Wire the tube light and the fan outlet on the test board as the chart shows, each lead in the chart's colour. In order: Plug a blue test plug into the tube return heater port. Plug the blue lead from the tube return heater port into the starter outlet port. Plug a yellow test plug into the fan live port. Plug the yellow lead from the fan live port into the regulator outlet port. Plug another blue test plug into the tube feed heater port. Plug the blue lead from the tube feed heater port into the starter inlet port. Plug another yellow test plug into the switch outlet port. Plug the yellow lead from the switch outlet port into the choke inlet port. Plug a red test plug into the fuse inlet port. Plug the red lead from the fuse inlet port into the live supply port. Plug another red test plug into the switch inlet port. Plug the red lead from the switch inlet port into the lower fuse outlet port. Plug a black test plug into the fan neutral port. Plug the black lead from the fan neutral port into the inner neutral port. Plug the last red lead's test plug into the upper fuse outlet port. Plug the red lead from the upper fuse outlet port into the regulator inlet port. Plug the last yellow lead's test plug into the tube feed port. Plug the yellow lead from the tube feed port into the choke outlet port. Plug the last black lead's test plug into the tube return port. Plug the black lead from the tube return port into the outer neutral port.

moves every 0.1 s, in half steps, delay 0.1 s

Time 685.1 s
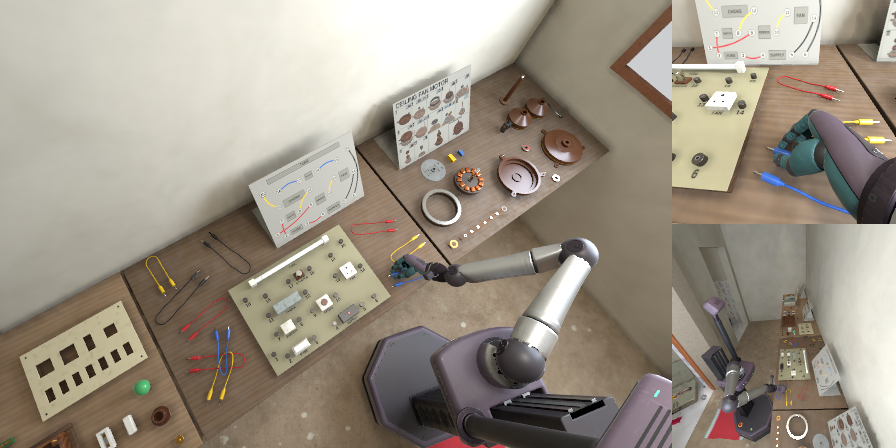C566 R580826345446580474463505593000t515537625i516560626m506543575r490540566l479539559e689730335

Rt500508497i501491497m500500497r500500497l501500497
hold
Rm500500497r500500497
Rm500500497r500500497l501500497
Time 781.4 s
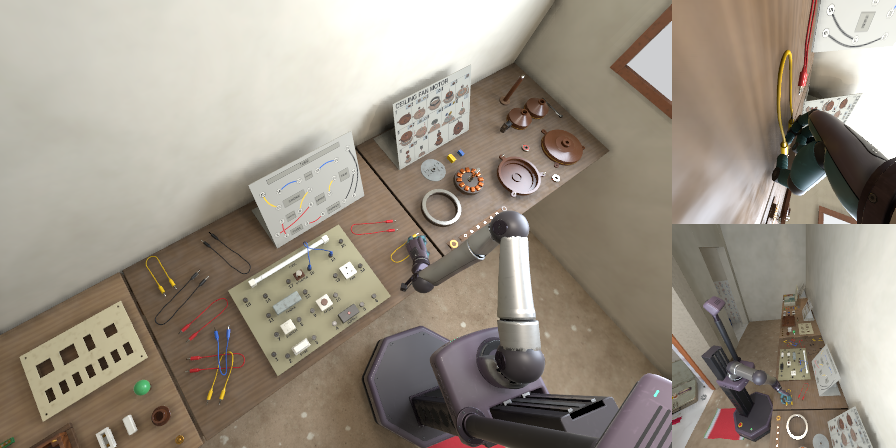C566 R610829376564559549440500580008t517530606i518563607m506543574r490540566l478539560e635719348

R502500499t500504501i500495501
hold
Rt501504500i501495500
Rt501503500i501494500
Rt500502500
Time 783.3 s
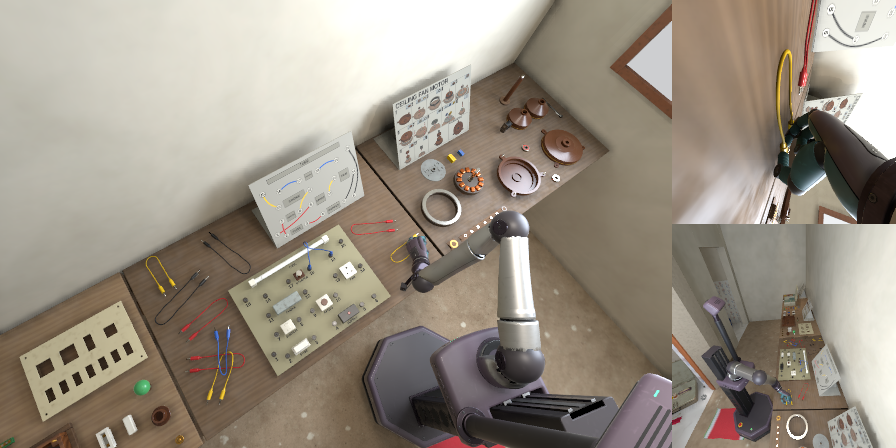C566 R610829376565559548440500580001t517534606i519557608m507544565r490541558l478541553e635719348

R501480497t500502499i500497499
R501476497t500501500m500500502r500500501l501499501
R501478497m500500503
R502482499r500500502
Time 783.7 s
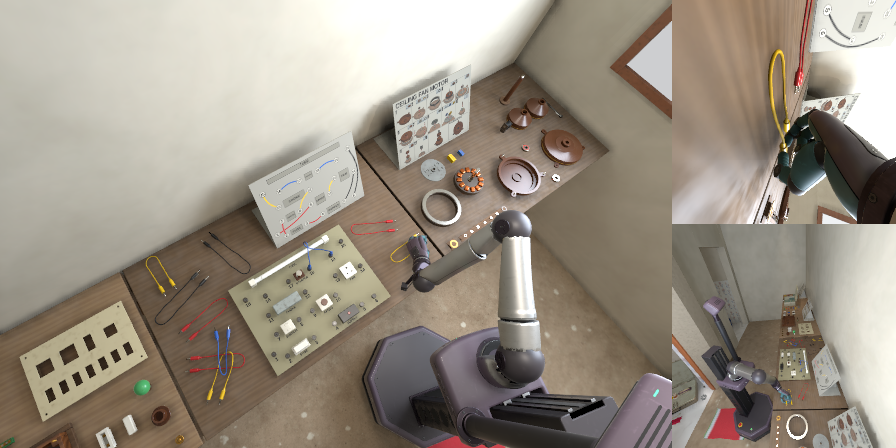C566 R610826376564559549440500580001t517534606i518557608m507544565r490542559l479541553e635716347

Rl500500501
hold
hold
hold
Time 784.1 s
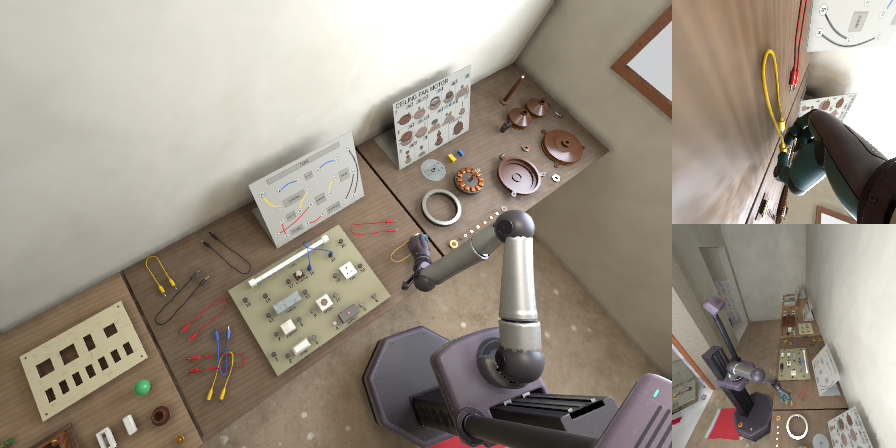C566 R610824376565559548440500580002t517534606i518557608m507544567r490542560l479540554e635715347

R500494500t501503499m500500501
R502488499t501505497i501494497m500500499r500500499l500500499
R502482499t501506497m500500498r500501498l500501498
R502480499i501493497m500500497r500501497
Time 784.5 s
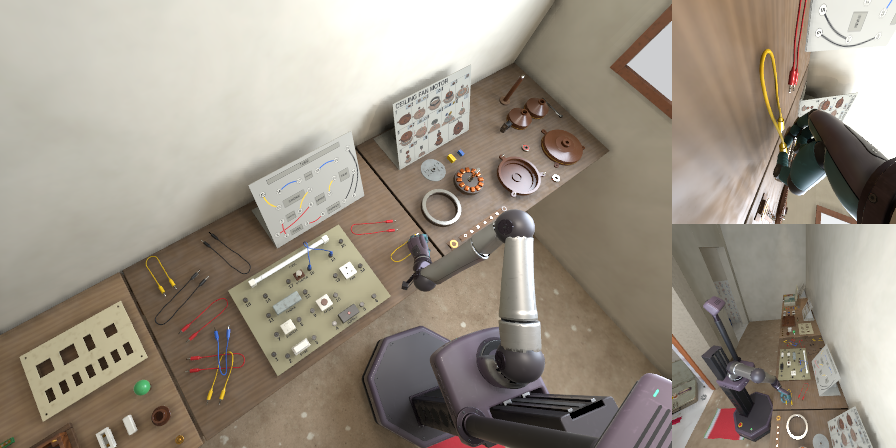C566 R610823376565559548440500580001t518534606i518557608m507544567r490542560l479540554e636713346

R502482499t500507497m500500497l500501498
R502486499m500501498r500501498
Rm500501498
R501494497
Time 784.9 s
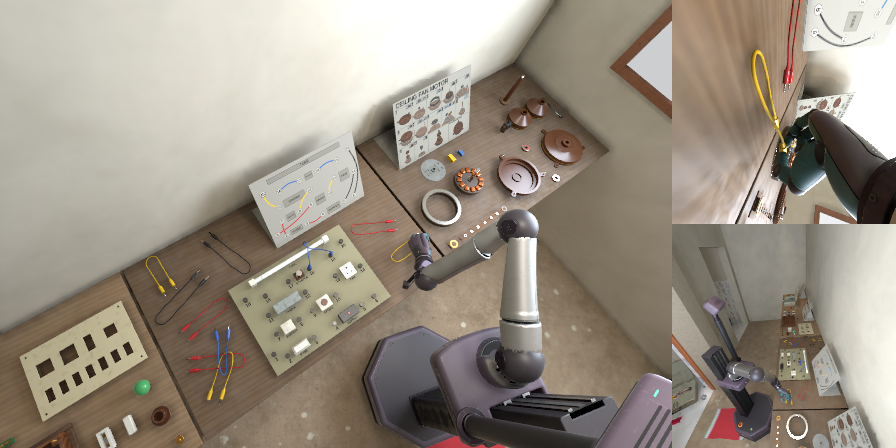C566 R610821376565559548440500580001t517534606i518557608m507545564r490543557l478542552e636711346

hold
hold
hold
hold
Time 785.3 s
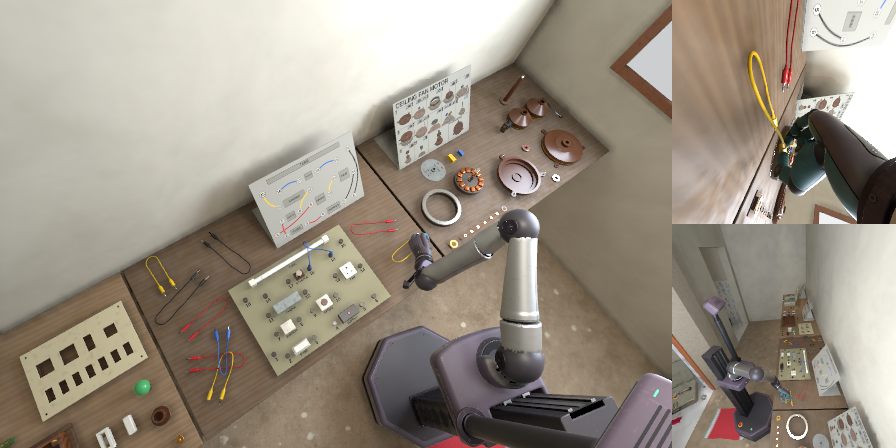C566 R610820376565559548440500580002t517534606i518557608m507545563r490543557l478542551e636711345

hold
hold
hold
hold
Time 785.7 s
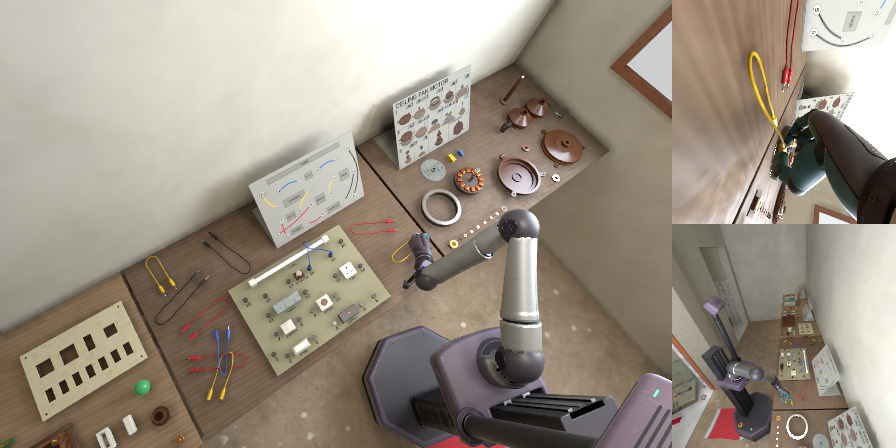C566 R610820376565559548440500580002t517534606i518557608m507545563r490543557l478542551e636711345

hold
hold
hold
R495494498499504503500
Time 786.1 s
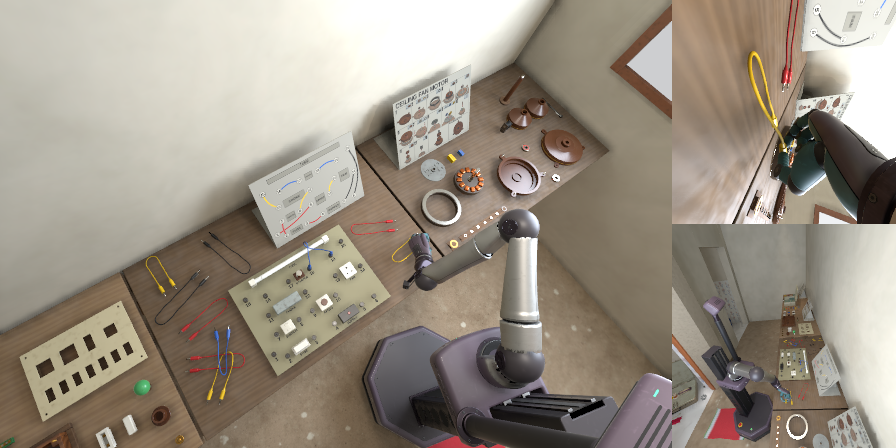C566 R610820376565559548440500580002t517534606i518557608m507545563r490543557l478542551e636711345

R488488497496510506500
R478480494492518512500e511486495
R470474491488524518500
R467472488487528521500
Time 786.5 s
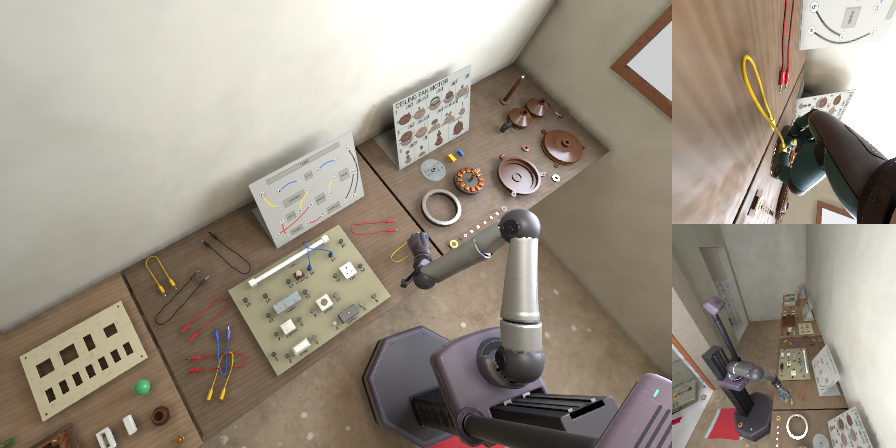C566 R608819375565563543445500584002t517534606i518557608m507545563r490543557l478542551e637709345

R464470487488528523500
R463470485490530522500
R463470485491530524500
R461472486491530524500
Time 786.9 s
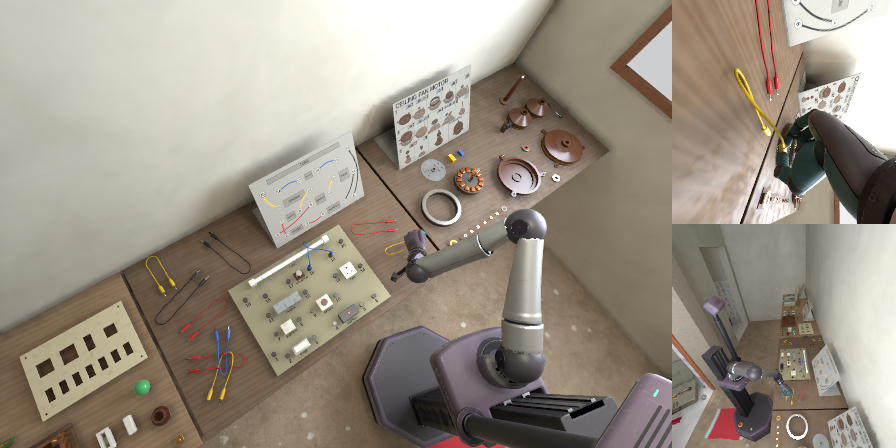C566 R602814373562573528460500592002t517534606i518557608m507545563r490543557l478542551e638706343

R464472487491530525500e510496498
R464474487493530525500
R464476487493530525500
R463480485495530524500
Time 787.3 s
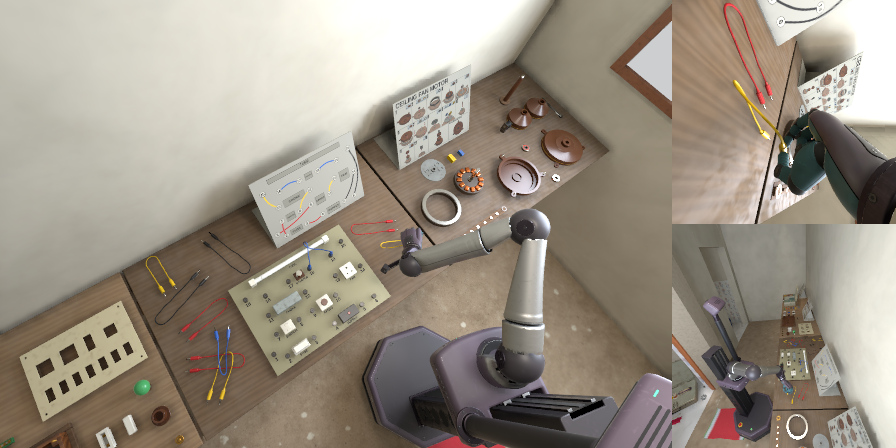C566 R595810370555583514476499597002t517534606i518557608m507545563r490543557l478542551e639705343

R463482485495530524500
R463484485498530525500
R463486485498530525500
R465490484499530524500
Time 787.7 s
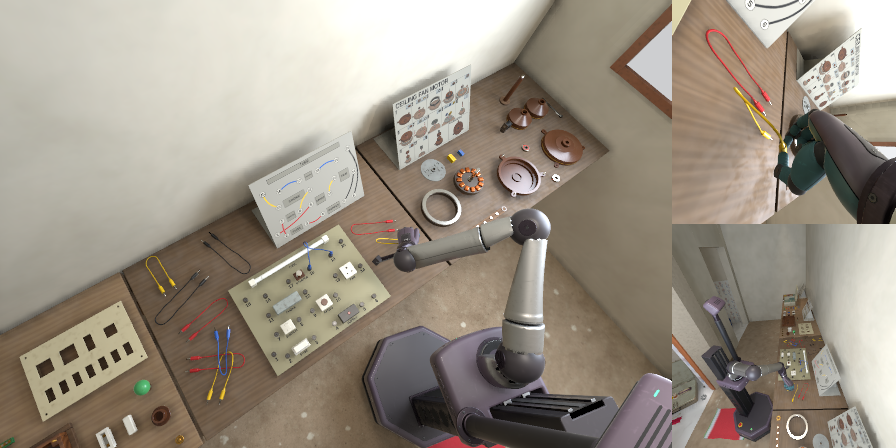C566 R588808368544590503493500600002t517534606i518557608m507545563r490543557l478542551e639705343

R467494484501530523500e497516508
R467496484501530523500
R468496486502530525500
R468496486504532524500
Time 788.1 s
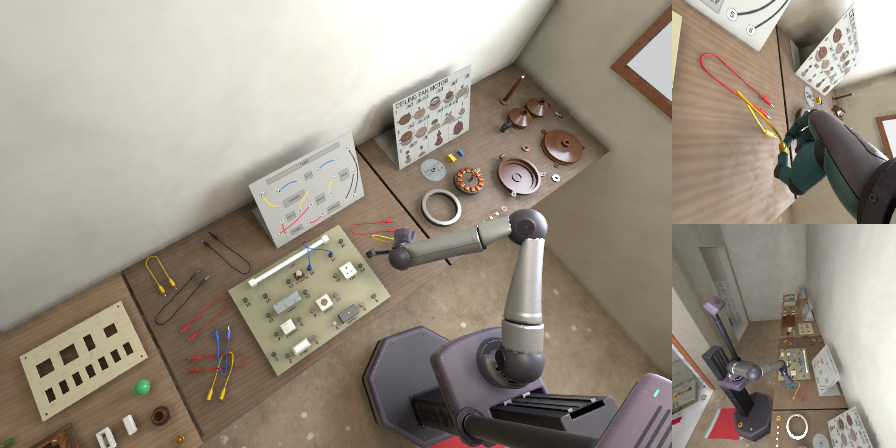C566 R583807365533594498509500600002t517534606i518557608m507545563r490543557l478542551e638707344

R468496486506532524500t502506498r500500499l500500499
R467498484506532524500
R467498484507530521500
R467498484507530521500
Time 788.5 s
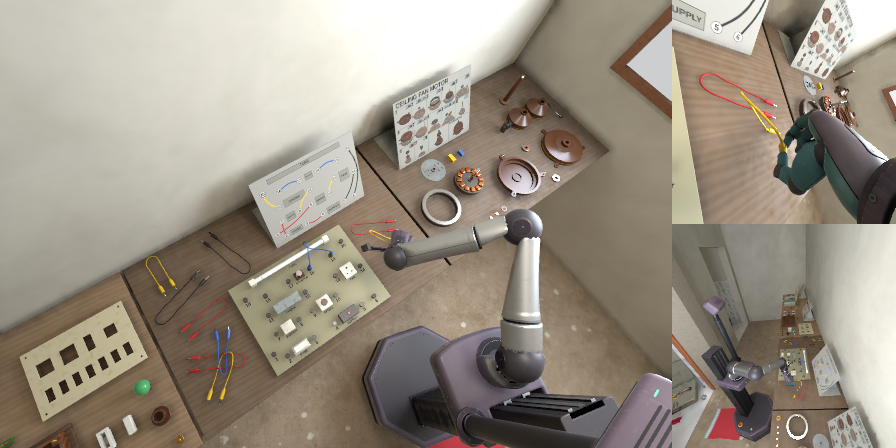C566 R576807363517598495529499596002t518534607i518556608m507545563r490543556l478542551e636710345

R466496482509532522500
R468496481509532522500
R468496481511532521500e478518505
R468498481510530519500
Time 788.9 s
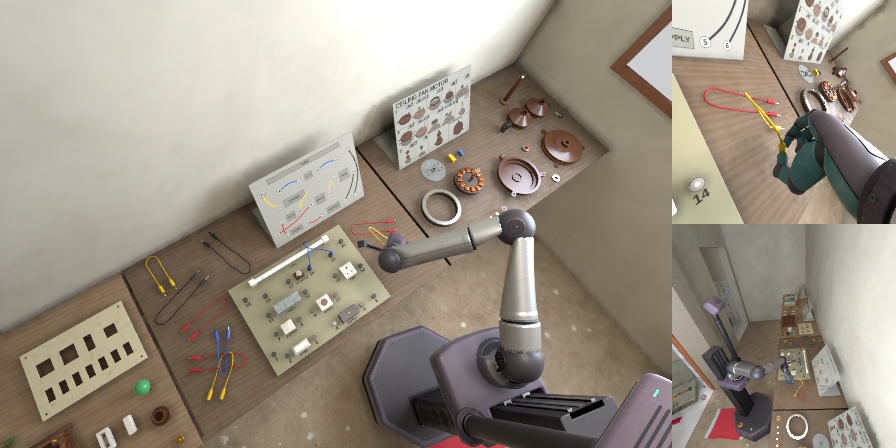C566 R569807360504600498546499589002t518534607i518556608m507545563r490543556l478542551e632711346

R467498479512530519500
R465500480512530519500
R464500481515532520500
R464500481515532520500
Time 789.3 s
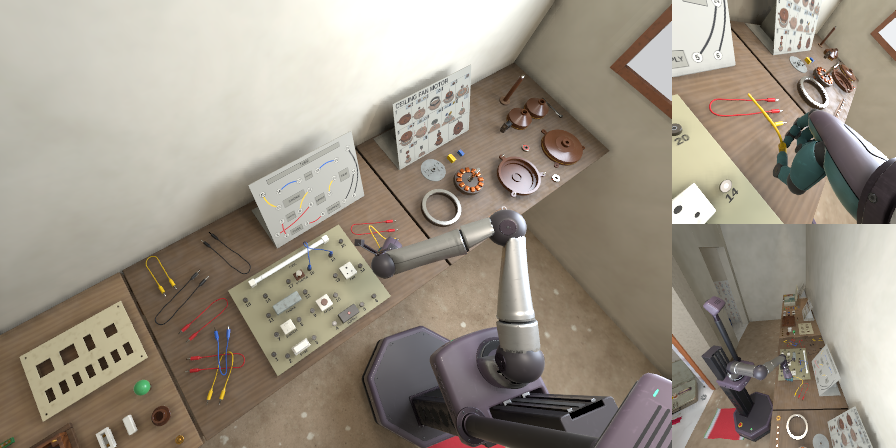C566 R563807357494600506561499579002t518534607i518556608m507545563r490543556l478542551e627714346

R463498479517532519500
R460500478516530517500
R459500476518530516500
R457500477520530515500
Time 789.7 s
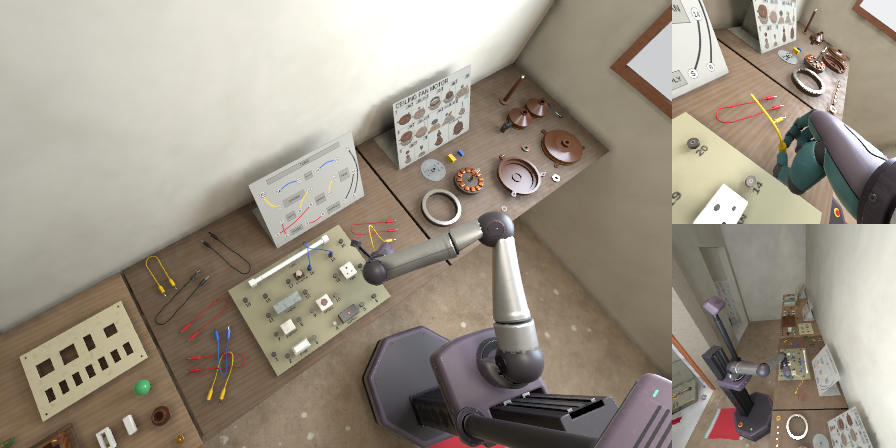C566 R556807354485598517574500567002t518534607i518556608m507545563r490543556l478542551e618717345

R457500477520530515500
R456500478522530515500
R456502480523528514500
R458504479524528511500e424508470
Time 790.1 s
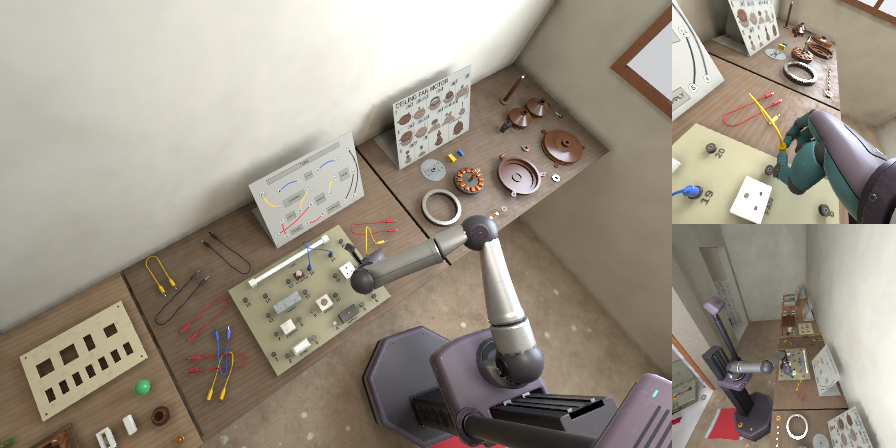C566 R548807351481593531585499553002t518534607i518556608m507545563r490543556l478542551e608720343

R460508478524528511500
R458508479525528509500e414504456
R457512477525528509500t500506497e411506449
R450512476527528506500e403506437
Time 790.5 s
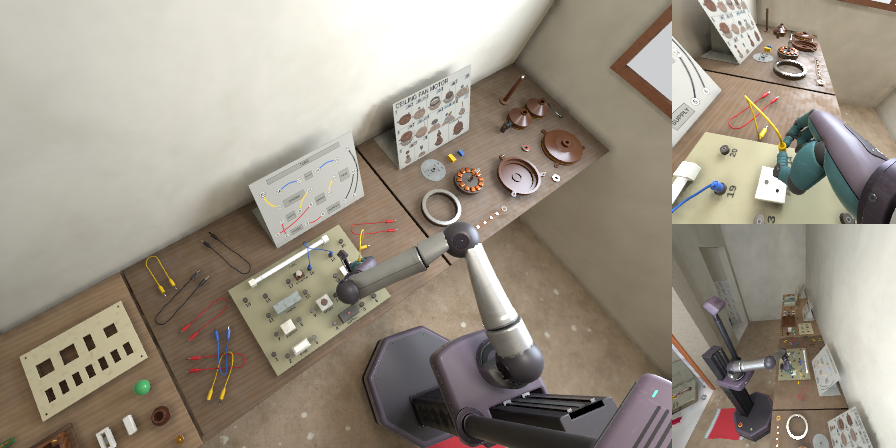C566 R542808349482588545591498540002t518534607i518556608m507545563r490543556l478542551e598721338

R447516473527526506500e403514431
R442518472523522503500e407520425
R442522471517516504500e414524426
R447524473510510502500
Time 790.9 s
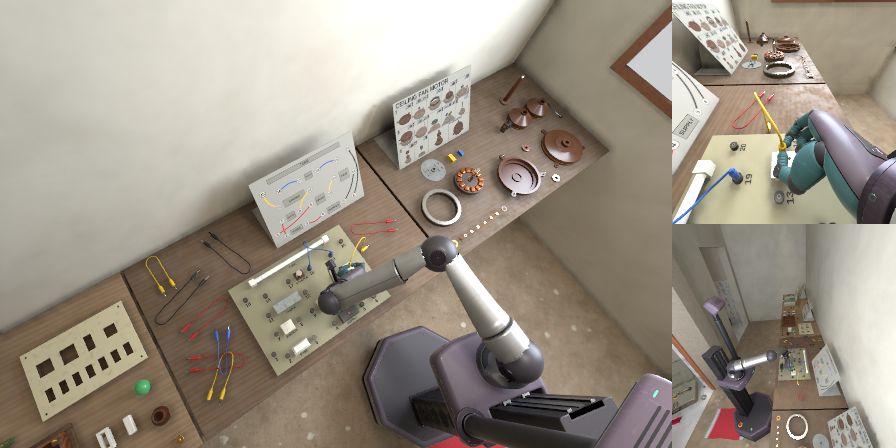C566 R532811345488579561597496524001t518534607i518556608m507545563r490543556l478542551e579724325

R455522476
R466522482
R477516488
R486510493
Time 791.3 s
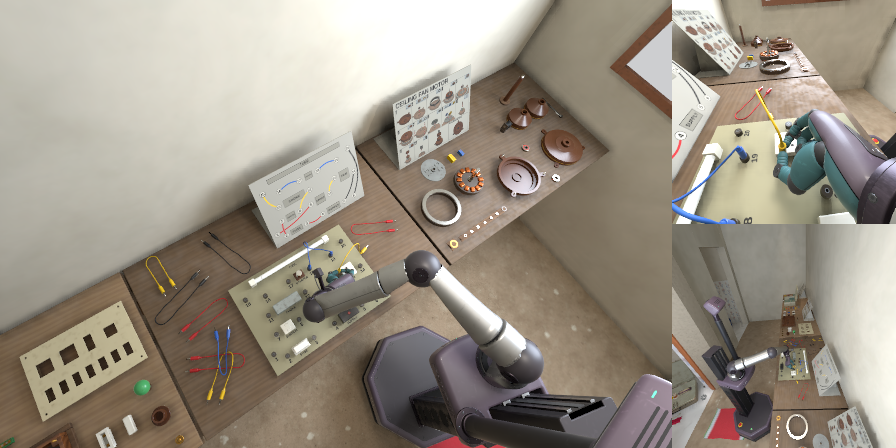C566 R525815342490577563598496521001t518534607i518556608m507545563r490543556l478542551e573728319

hold
hold
hold
hold
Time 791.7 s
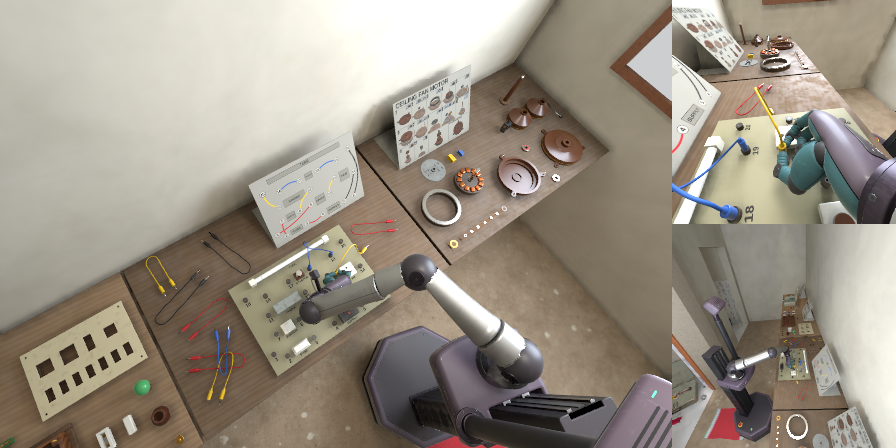C566 R523816341489577563598496521001t518534607i518556608m507545563r490543556l478542551e571730318

R504498498
R506500498
hold
R506502498
R504502498
R504504498
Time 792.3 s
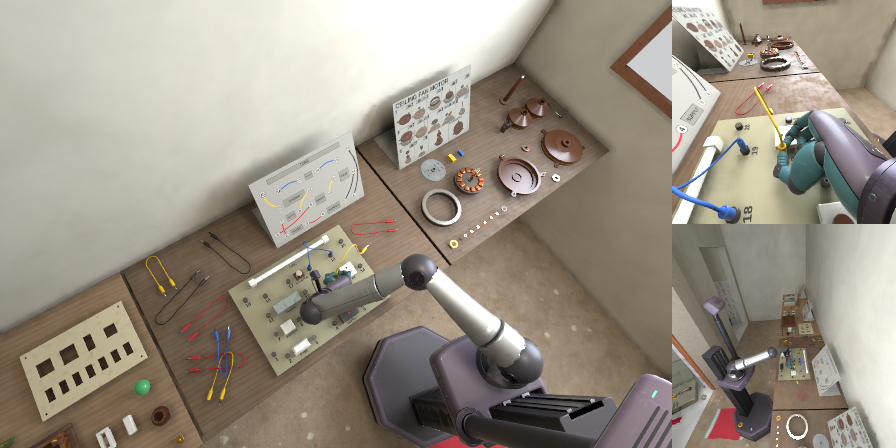C566 R523817341489577563598496521001t518534607i518556608m507545563r490543556l478542551e571730318

R504506498
R503506497
R502506499
R502506499
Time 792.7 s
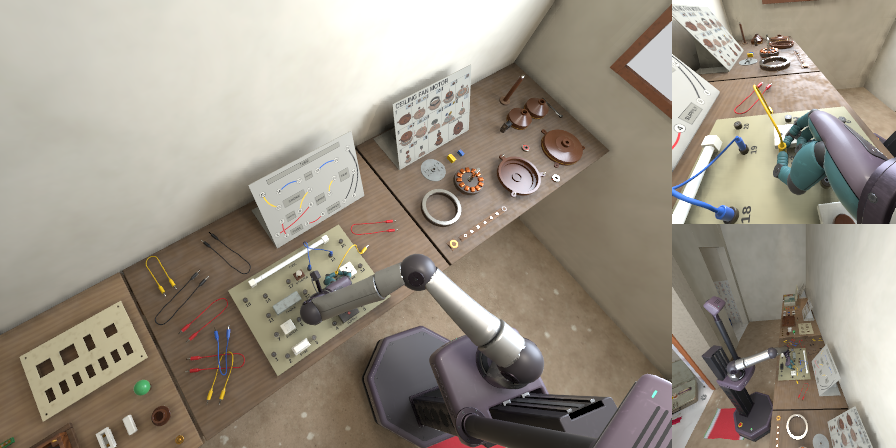C566 R524818341489577563598496521001t518534607i518556608m507545563r490543556l478542551e571731318

R502506499
R502506499
hold
Rt500508496i502492495
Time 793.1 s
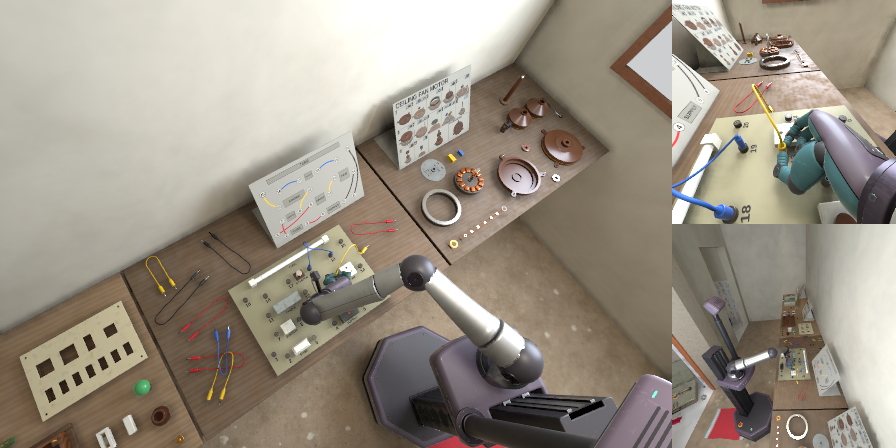C566 R523819341489577563598496521001t518534606i518556608m507545563r490543556l478542551e571731318

Rt500509495i502491494
Rt500511495i502490494
Rt500512494i502488493
Rt501513493i503487492
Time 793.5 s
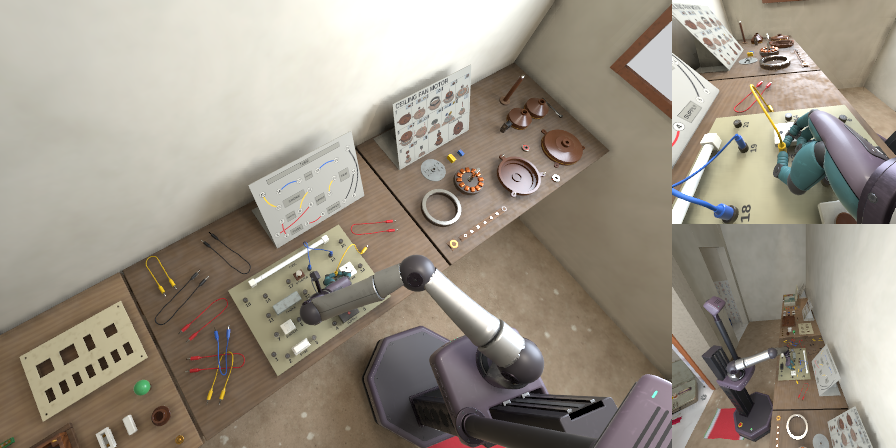C566 R523819341489577563598496521001t518535606i518556608m507545563r490543556l478542551e571731318

Rt501514492
hold
hold
R504502498495500498500
R504502498488500498500
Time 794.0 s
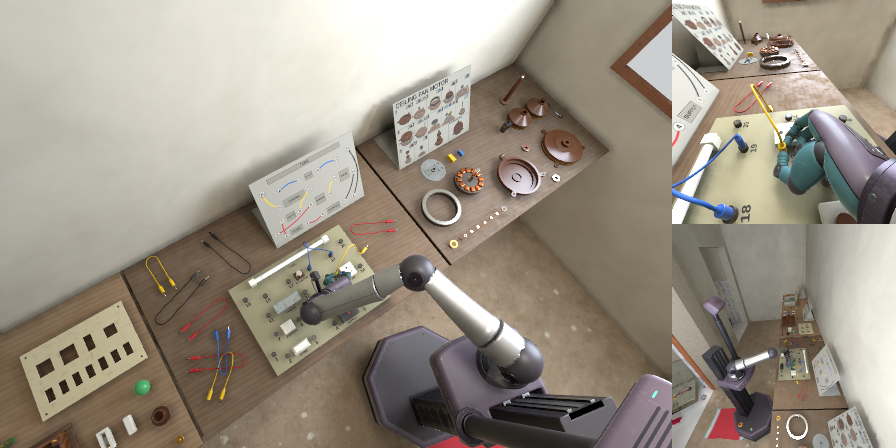C566 R523819341489577563598496521001t518535606i518556608m507545563r490543556l478542551e571731318

R504502498484502498500
R503502501484502498500
hold
R502500499495500498500
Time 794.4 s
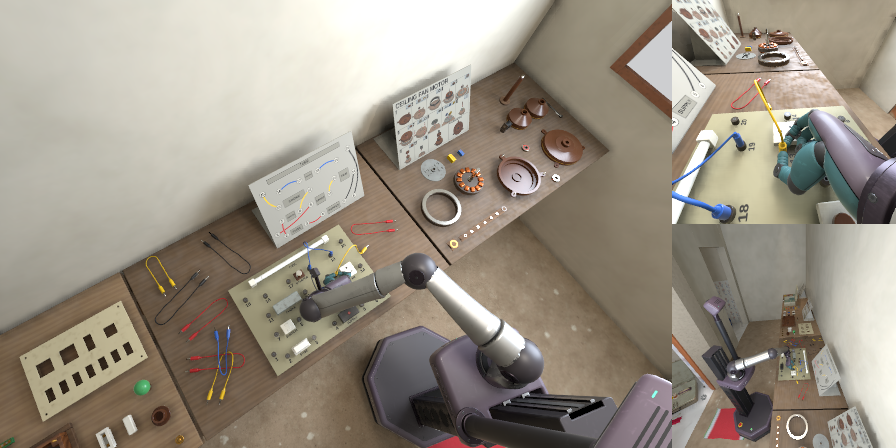C566 R524820341491582557598497521001t518535606i518556608m507545563r490543556l478542551e572731320

R503500497
hold
hold
hold
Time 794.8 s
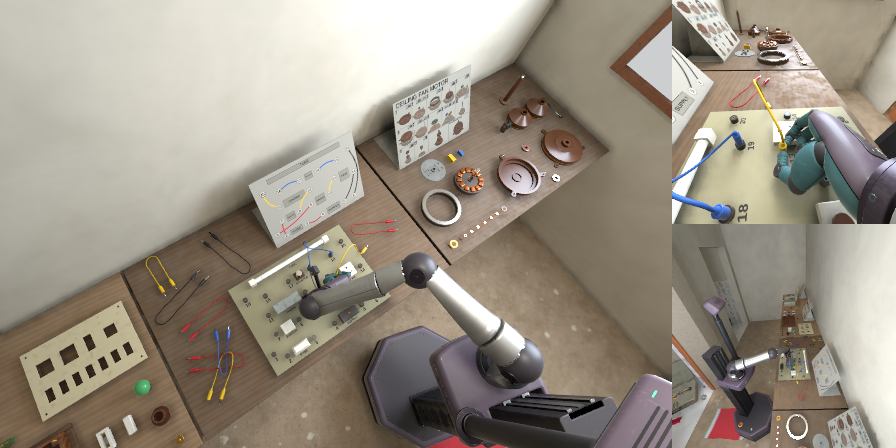C566 R524820341491583556598496521001t518535606i518556608m507545563r490543556l478542551e572731320

hold
hold
Rt501516491i504484489
Rt501518490i504483488
Rt501518489i504482487
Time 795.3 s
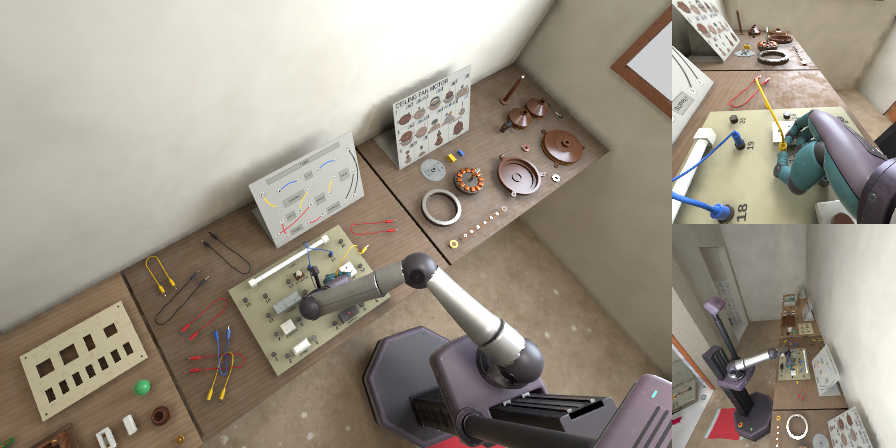C566 R524820341491583556598496521001t518535606i518556608m507545563r490543556l478542551e572731320

R502502499t501519489
hold
R504504498
R504506498
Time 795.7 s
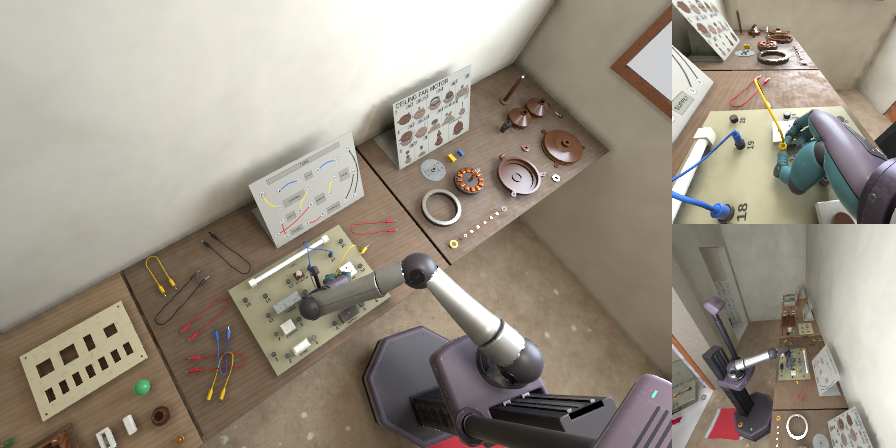C566 R523820341491583556598496521001t518535606i519556608m507545563r490543556l478542551e572732320

hold
R504508498
hold
R502510499
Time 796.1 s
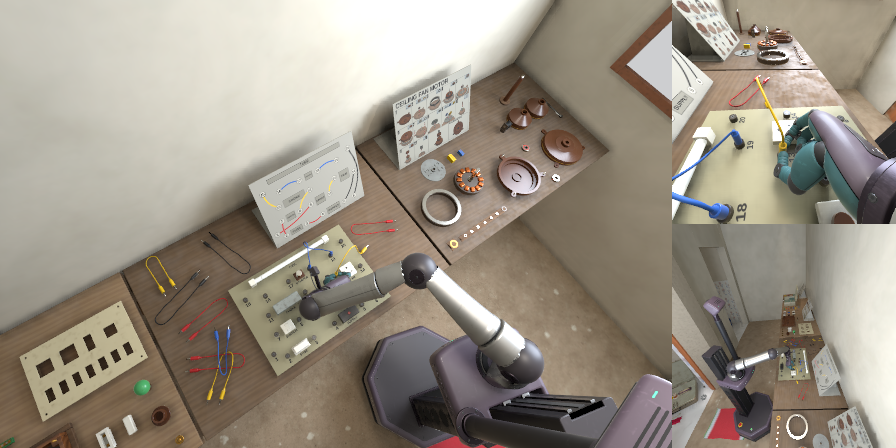C566 R524820340491583556598496521001t518535606i519556608m507545563r490543556l478542551e572732320

R502510499
R502512499
hold
R504510498
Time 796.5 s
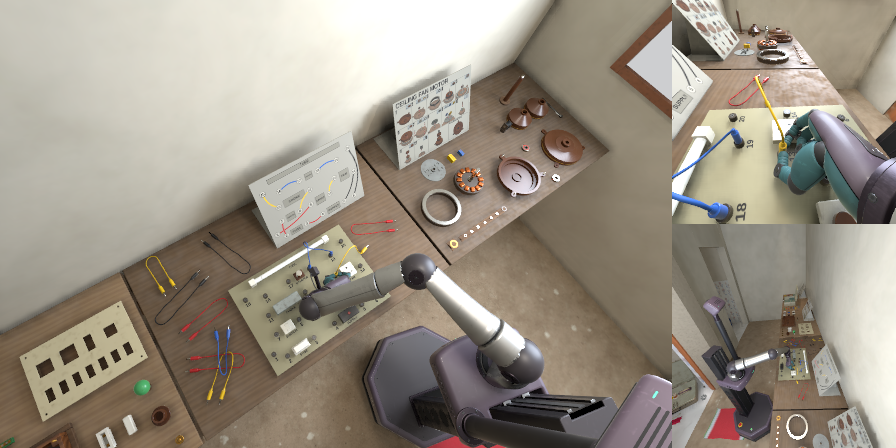C566 R524821341491583556598496521001t518535606i519556608m507545563r490543556l478542551e572733319

R504510498
R502510499
R502512499
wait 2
R502512499
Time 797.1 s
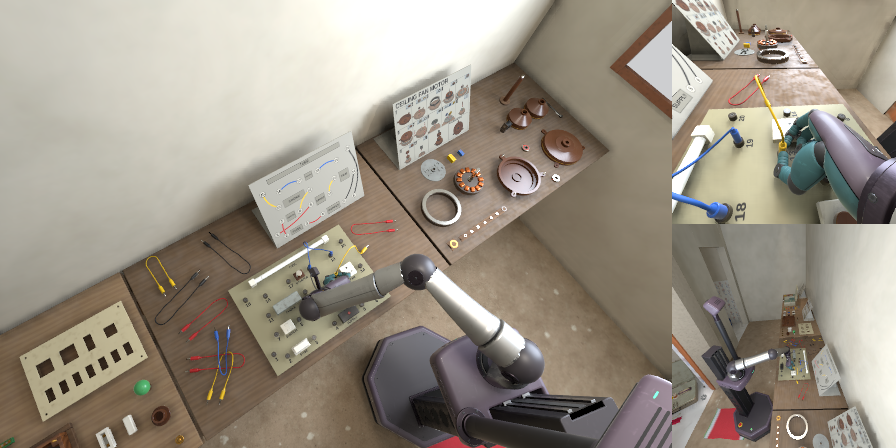C566 R524822341491582556598496521001t518535606i519556608m507545563r490543556l478542551e572733319

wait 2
Rt502518490i504482488
R502508499t501509496i502491495
R502504499t500499500i500499500
R502502499t500497500i500502500
R502498499t499495502i499504500
R502492495500500500500t499493500i498510500m500499503r500498502l500499502
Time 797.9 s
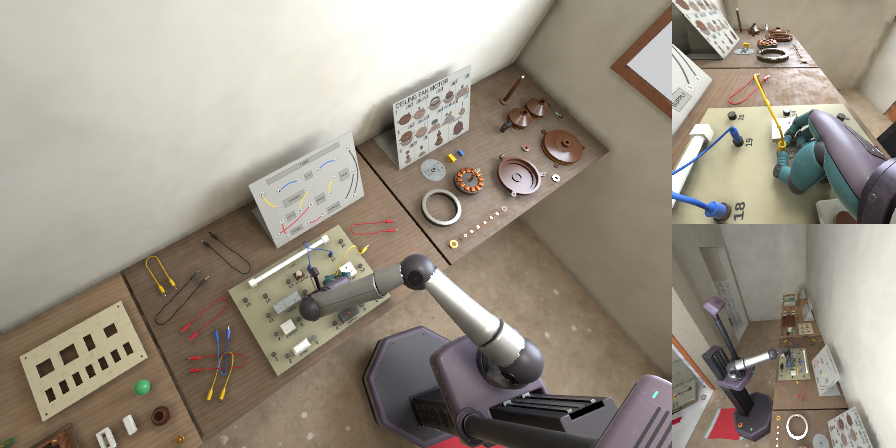C566 R524823340491583556598496521003t518533606i519558608m507545563r490543556l478542551e572733319

R504488489t499496500m500498507r500499504l500499503
R506482482i499505500m500498507r500497505l501498506
R506474478m500499507r500499506l500500504
R506458473m500500505l500500502
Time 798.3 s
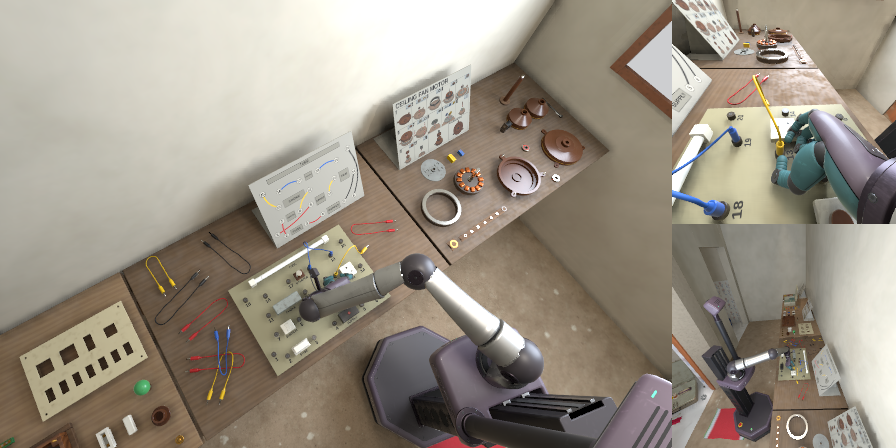C566 R524821339491583555598496521011t517528606i518566608m507543569r490541560l478540555e572731319

R505446472r500500504l500500502e500454489
R506440473e498444481
R504442479m500500501r500500502
R505460487l500500502
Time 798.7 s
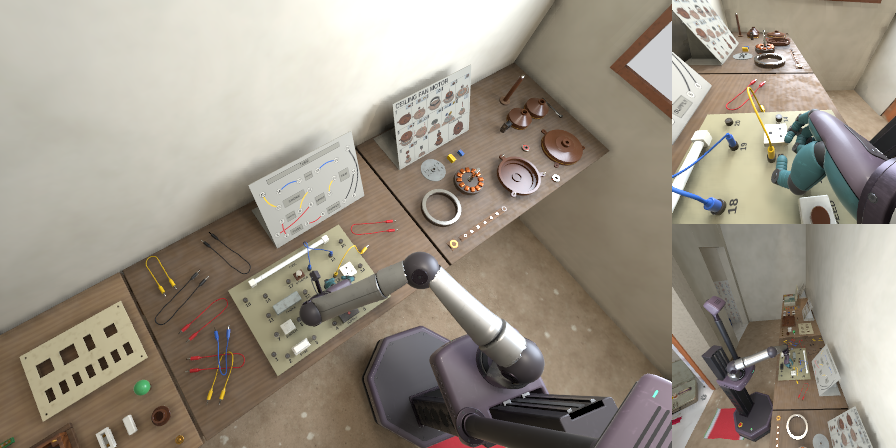C566 R524812334491583556598496521011t517528606i518566608m507543573r490540565l478540557e572723317

Rl501499502
R504492498
hold
hold
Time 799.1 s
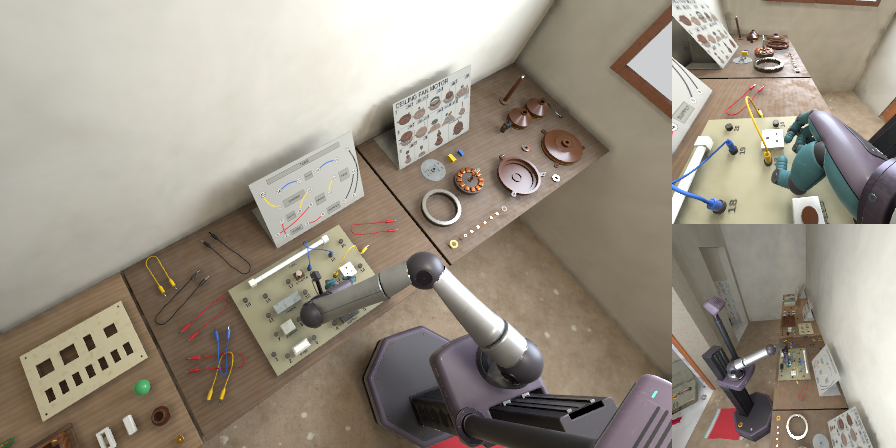C566 R525809333491583555598496521011t517528606i518566608m507543574r490540566l479539559e573721317

R510492502496494500500
R518486507493488499500
R530476513486478497500
R538472517481470497500
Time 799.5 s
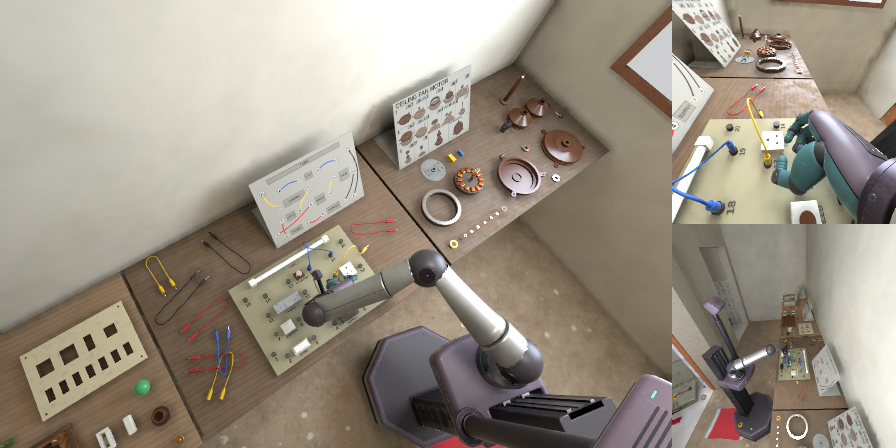C566 R527807334489585552596496527011t517528606i518566608m507543574r490540566l479539559e576718319

R543468519478464494500
R545470520479462492500
R545470520479462492500
R544472522478462490500
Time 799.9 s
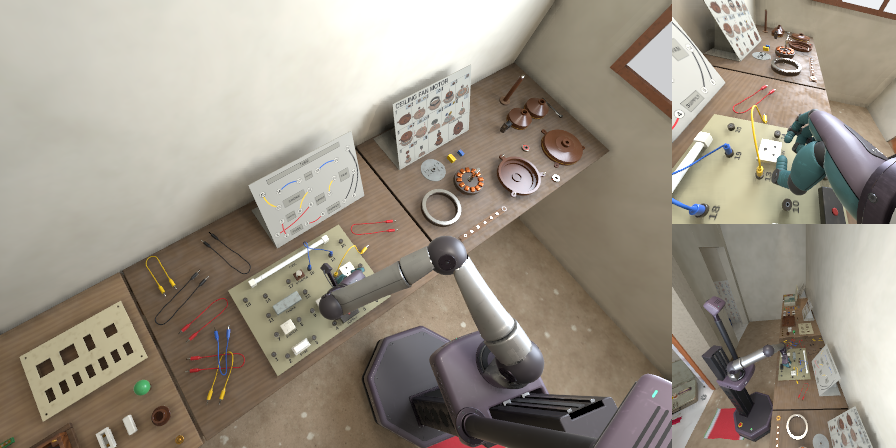C566 R532803337483590540590497544011t517528606i518566608m507543574r490540566l479539559e584710324

R543472525480464489500
R541474526479464487500
R537476525481464486500
R533478525480462485500
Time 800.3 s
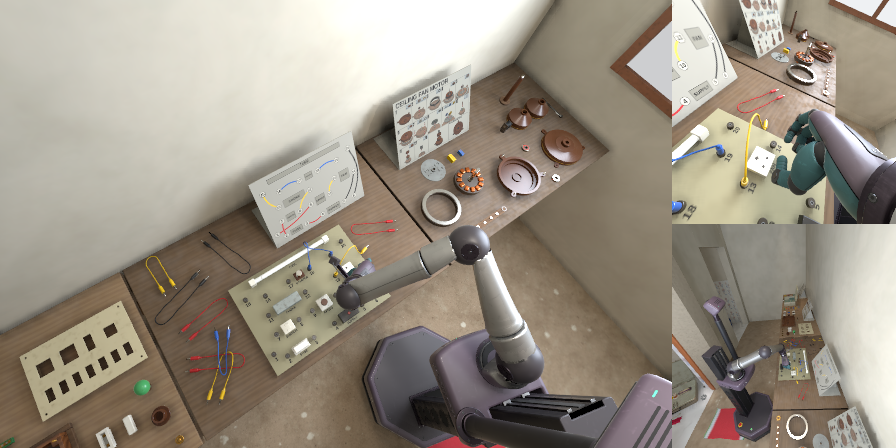C566 R540799341483596523576498564011t517528606i518566608m507543574r490540566l479539559e598701329

R531480526482462484500
R529482527482462484500
R527482528484464483500
R526484526485464480500
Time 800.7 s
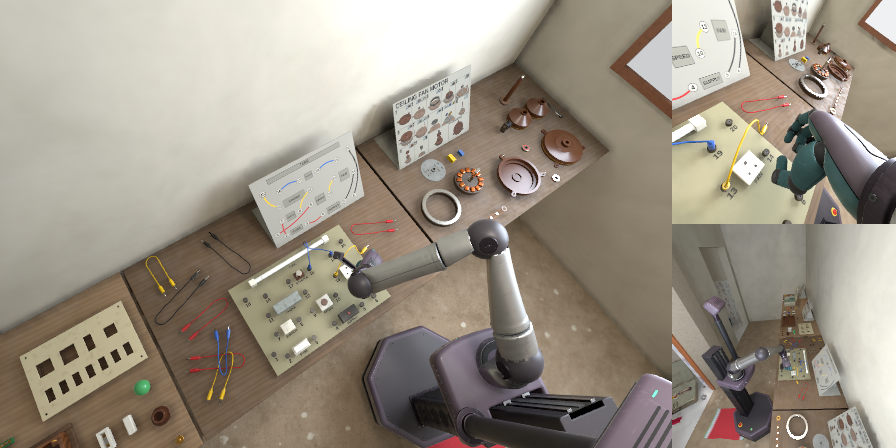C566 R544796344488599511563499578011t517528606i518566608m507543574r490540566l479539559e605697331

R524486525487464480500
R523490523487462480500
R523492523489462479500
R521494524491462478500
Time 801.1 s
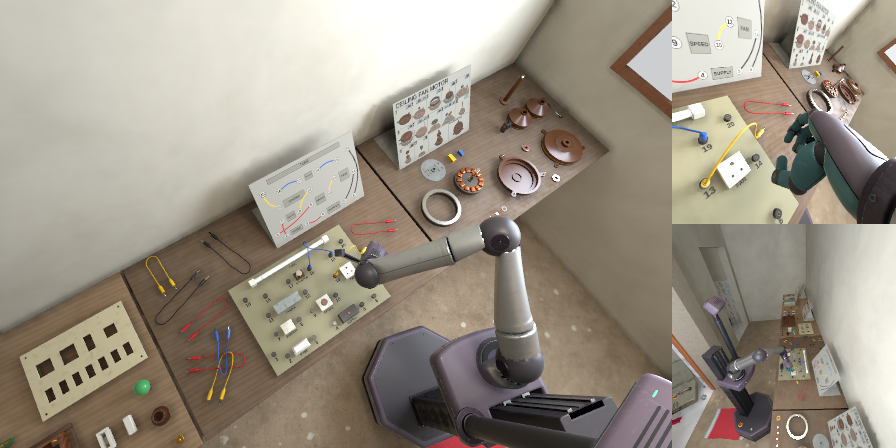C566 R548794349500600501542500591011t517528606i518566608m507543574r490540566l479539559e613695332

R518496523492464477500
R517498523492464477500
R512500523494464476500
R511500526496464476500
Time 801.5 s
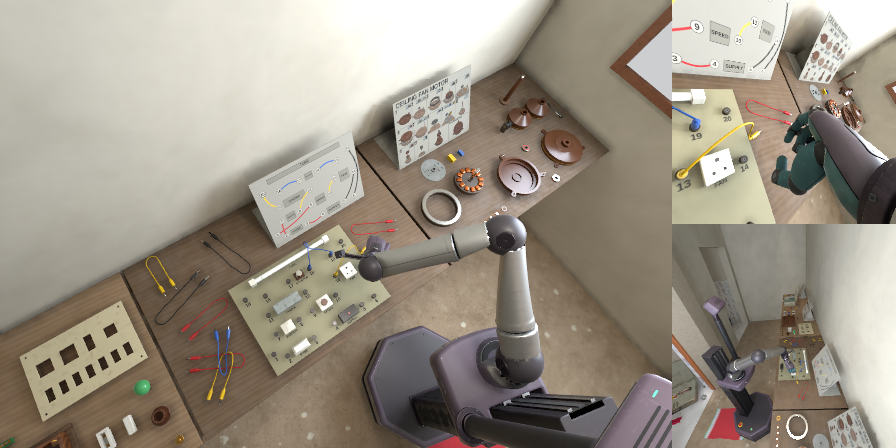C566 R551794352511599497525500597011t517528606i518566608m507543574r490540566l479539559e615694333

R509502527496464476500
R508502529498462475500
R508504529500462474500
R506504530501462476500
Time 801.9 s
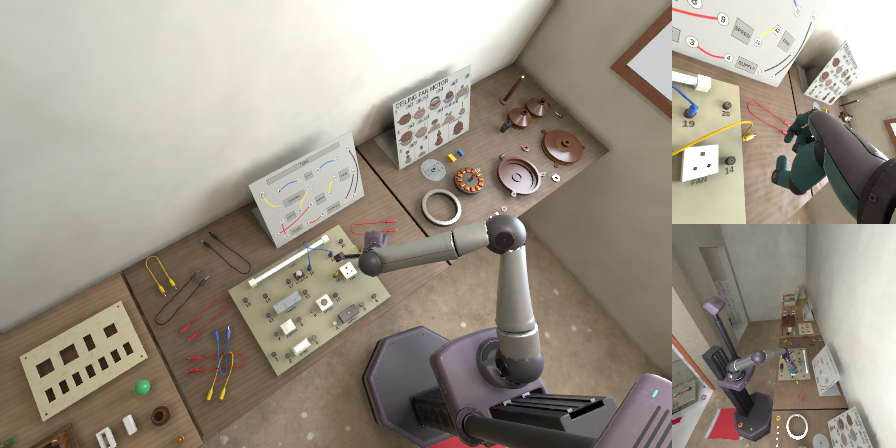C566 R553795358528596500501500600011t517528606i518566608m507543574r490540566l479539559e615695333

R506506528502464475500
R504506529503464477500
R504508529505464476500
R504510529507462475500
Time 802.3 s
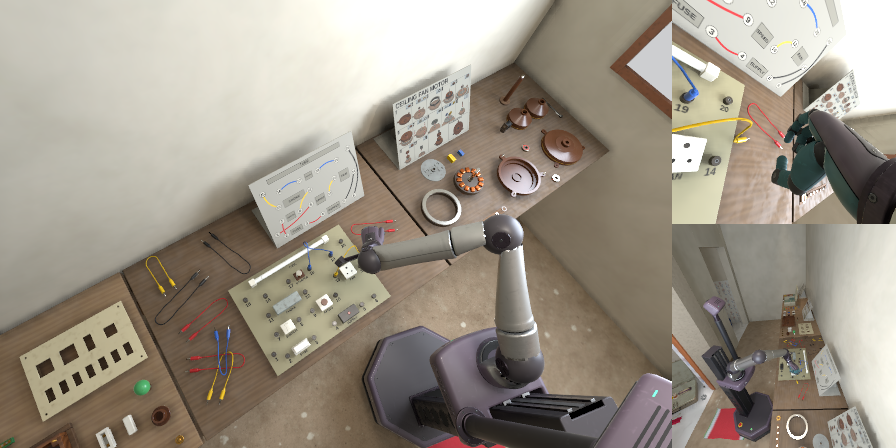C566 R554796363541591508480500598011t517528606i518566608m507543574r490540566l479539559e614696334

R505512526509464475500
R505512526509464476500e491512504
R506514524511464476500
R505520522511464476500
